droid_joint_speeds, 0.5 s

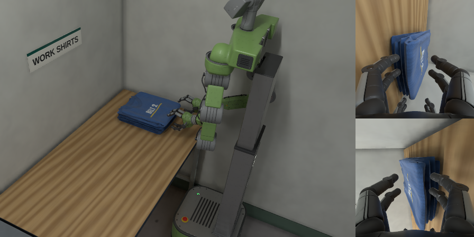R joints -14 -41 -7 118 98 21 79, 370 -204 912, 91 -9 -40, -39 4 -92, 67, tips 18 -42 146, 18 41 146, -18 41 146, -18 -41 146. L joints -75 -29 17 93 89 80 68, 365 -29 912, 91 -8 -40, 40 -3 92, 66, tips 18 41 146, 18 -40 147, -18 -41 147, -18 40 147. Torso joints 832. Base. Camera -250 1583 2195, 27 -76 -59, -91 -40 9

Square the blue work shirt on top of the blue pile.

[0.19, -0.22, 0.41, 0.26, 1.60, 0.48, -1.93, 0.43, 0.000, 0.000, 0.000, 0.000, 0.000, 0.000, 0.000, 0.000, 0.000, 0.000, 0.000, 0.000, 0.22, -0.15, 0.25, 0.30, 0.49, 0.09, -0.64, 0.42, 0.000, 0.000, 0.000, 0.000, 0.000, 0.000, 0.000, 0.000, 0.000, 0.000, 0.000, 0.000, 0.000, 0.000, 0.000, 0.000]
